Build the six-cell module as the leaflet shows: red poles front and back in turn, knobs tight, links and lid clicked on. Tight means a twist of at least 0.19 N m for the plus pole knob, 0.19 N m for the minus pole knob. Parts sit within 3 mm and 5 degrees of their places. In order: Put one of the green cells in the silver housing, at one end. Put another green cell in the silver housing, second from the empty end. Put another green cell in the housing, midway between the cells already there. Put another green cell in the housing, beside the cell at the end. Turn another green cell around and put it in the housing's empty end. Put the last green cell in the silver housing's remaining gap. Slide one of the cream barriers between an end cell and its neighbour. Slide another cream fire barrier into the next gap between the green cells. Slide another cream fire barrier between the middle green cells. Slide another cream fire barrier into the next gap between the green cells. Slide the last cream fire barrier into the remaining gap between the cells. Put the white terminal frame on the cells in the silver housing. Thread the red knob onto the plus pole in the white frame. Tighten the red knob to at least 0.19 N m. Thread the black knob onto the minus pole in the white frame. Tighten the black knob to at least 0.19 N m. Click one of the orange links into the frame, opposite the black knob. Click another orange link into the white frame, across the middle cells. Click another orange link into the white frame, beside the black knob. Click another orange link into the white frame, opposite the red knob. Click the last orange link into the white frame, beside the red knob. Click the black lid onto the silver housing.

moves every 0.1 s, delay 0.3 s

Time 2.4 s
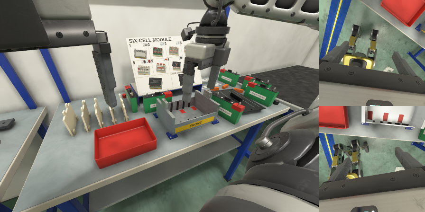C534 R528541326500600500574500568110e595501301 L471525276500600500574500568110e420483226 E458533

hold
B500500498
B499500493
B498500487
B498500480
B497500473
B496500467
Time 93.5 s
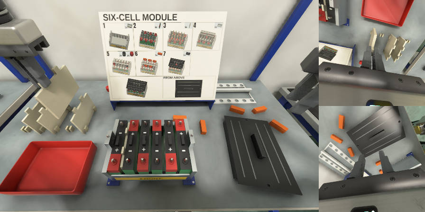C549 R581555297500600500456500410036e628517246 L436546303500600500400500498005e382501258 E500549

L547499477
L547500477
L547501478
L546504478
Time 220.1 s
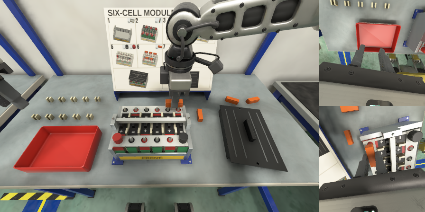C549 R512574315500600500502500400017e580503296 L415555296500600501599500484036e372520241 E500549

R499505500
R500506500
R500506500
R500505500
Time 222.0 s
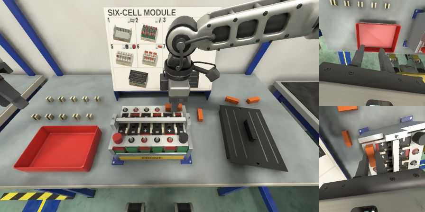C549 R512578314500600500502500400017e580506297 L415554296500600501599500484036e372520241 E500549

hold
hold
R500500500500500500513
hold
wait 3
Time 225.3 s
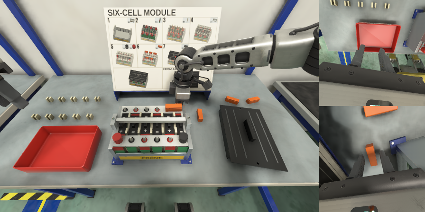C549 R521603336500600500494500400038e578522300 L415554296500600501599500484036e372520241 E500549

hold
hold
hold
R500496500
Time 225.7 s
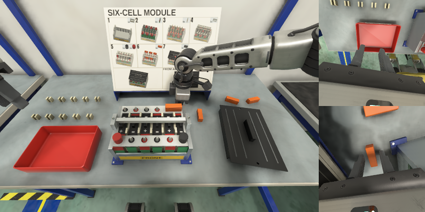C549 R521603336500600500494500400017e578522300 L415554296500600501599500484036e372520241 E500549

R500490500
R500483500
R500479500
R497474498
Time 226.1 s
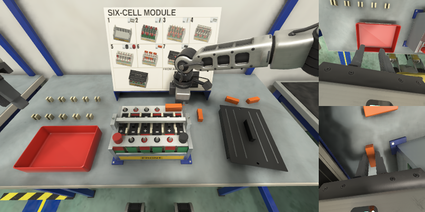C549 R521601336500600500494500400017e579521300 L415554296500600501599500484036e372520241 E500549

R492469494499499500500
R486466488499498500500
R479465483500497500500
R474466480
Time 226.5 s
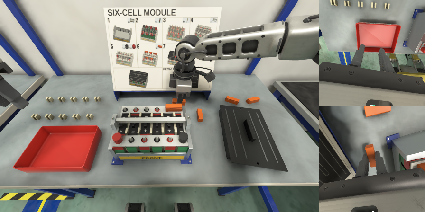C549 R520590335500600500495500400017e579516299 L415554296500600501599500484036e372520241 E500549

R471468477500498500500e484479499
R470471476499497500500e480479499
R469474476500497500500e479482499
R471483477500498500500e480489500
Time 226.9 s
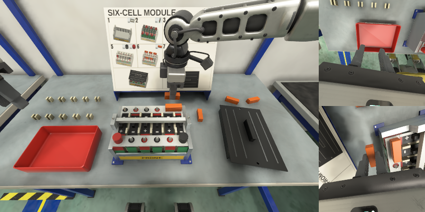C549 R509575326500600500498500400017e575507299 L415554296500600501599500484036e372520241 E500549

R476495480
R483505486
R491510494
R498509498
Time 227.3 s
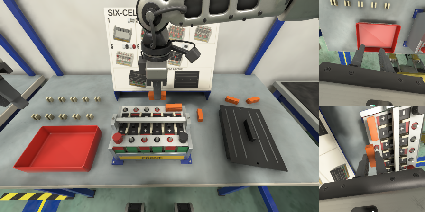C549 R497568316500600500501500400017e566501299 L415554296500600501599500484036e372520242 E500549

R500504500
R500501500
hold
hold
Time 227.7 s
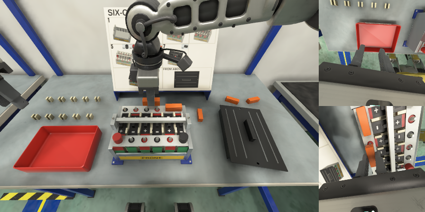C549 R494571314500600500501500400017e564503299 L415554296500600501599500484036e372520241 E500549

R500504500
R500508501
R500509501
R500508500
R500506500
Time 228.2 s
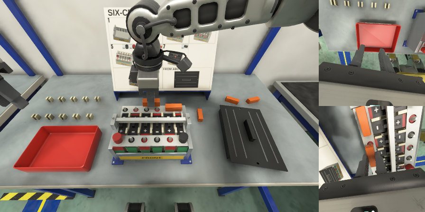C549 R494573314500600500501500400017e564504300 L415554296500600501599500484036e372520242 E500549

R500505500
R500505500
R500506500
R500506500
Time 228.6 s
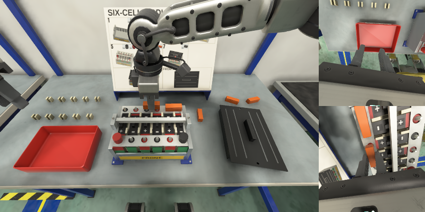C549 R494576314500600500501500400017e563505300 L415554296500600501599500484036e372520241 E500549

R500505500
R500505500
R500507500
R500509500
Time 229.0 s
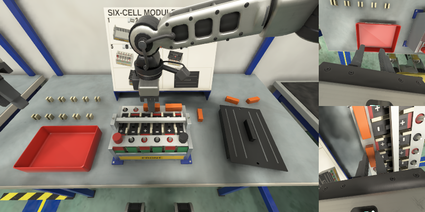C549 R494578314500600500501500400017e563506301 L415554296500600501599500484036e372520242 E500549

R500511500
hold
R499509501
R499504501
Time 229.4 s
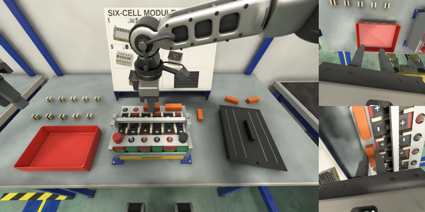C549 R494578315500600500501500400017e563506301 L415554296500600501599500484036e372520242 E500549

R500498501
R499497501
hold
hold
hold
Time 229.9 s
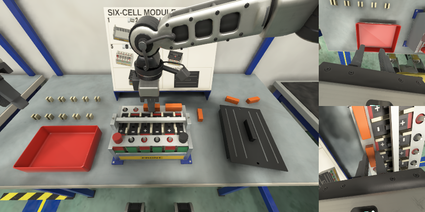C549 R494578314500600500501500400017e563506300 L415554296500600501599500484036e372520241 E500549

R500500500
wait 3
R500500500500500500513
hold
hold
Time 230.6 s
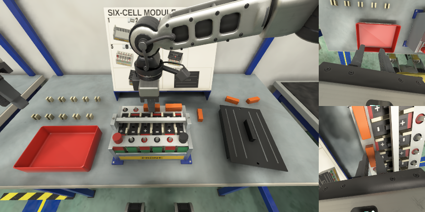C549 R494578314500600500501500400017e563506301 L415554296500600501599500484036e372520242 E500549

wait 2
R500492500
R500482501
R506475503500499500500
R517472505
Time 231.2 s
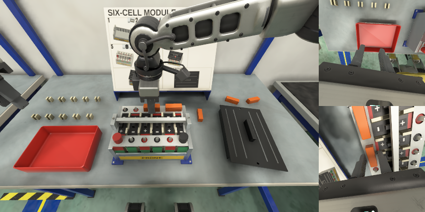C549 R494578314500600500501500400030e563506301 L415554296500600501599500484036e372520241 E500549

R531479509500498500500
R545491513500497500508
R551501515500497500500
R552507515500497500500
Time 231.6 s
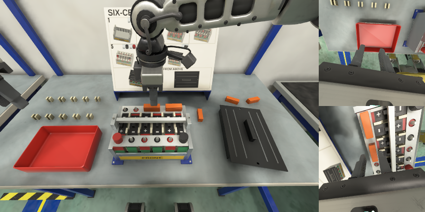C549 R499566316500600500503500400030e571502298 L415554296500600501599500484036e372520241 E500549

R552509515499496499500e537508486
R552509515499496499500e534507484
R552508515500496500500
R552509515500496500500
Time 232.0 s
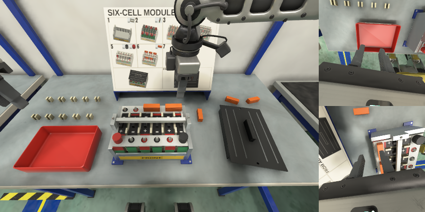C549 R519567322499600500507500400038e585504294 L415554296500600501599500484036e372520241 E500549

R552509515500496499500
R551509515500495499500
R551509515501495500500
R552509515500496500500e518507484
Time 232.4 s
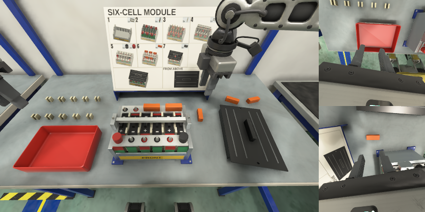C549 R545571329500600499514500401038e603509285 L415554296500600501599500484036e372520242 E500549

R552509515500496499500e514504486
R551508515500496499500
R551509515500496500500
R551509515501496500500
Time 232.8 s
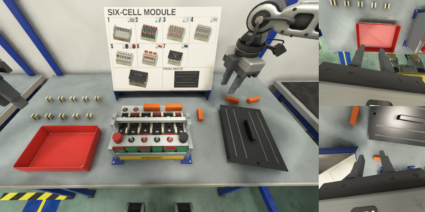C549 R568575336499600499521500402038e611513278 L415554296500600501599500484036e372520242 E500549

R551511515501497499500
R549514515500497499500
R542519512500497500500
R532523509
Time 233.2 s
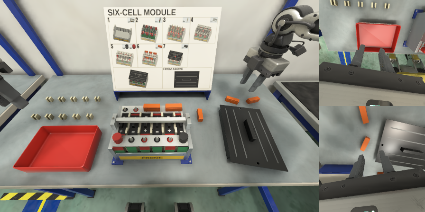C549 R590579343500600500527500404038e615517275 L415554296500600501599500484036e372520241 E500549

R519522506
R508518503
R502511501
hold
